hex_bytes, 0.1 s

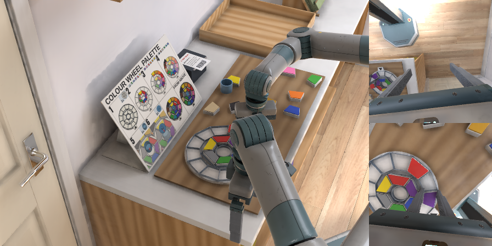R 201 1257 1244, 0 100 0, 100 0 7, 41. L 114 968 724, 0 100 0, -38 0 -93, 128. Base. Camera 1302, -2 68 73, 100 3 0

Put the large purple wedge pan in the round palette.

7FE8068027FB7F97FD92E800800800800800800000800800800
